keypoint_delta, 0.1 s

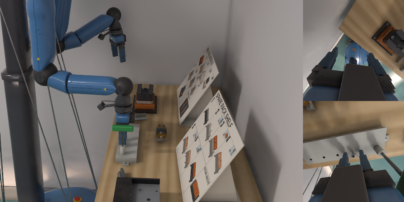R -86 792 1417, 0 100 0, -1 0 -100, 36. L -147 649 2033, 11 99 6, 45 0 -90, 94. Base. Camera 1700, 1 40 92, 100 -4 0

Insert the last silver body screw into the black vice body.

R500502500500501500500500500 L500500500 B500500500
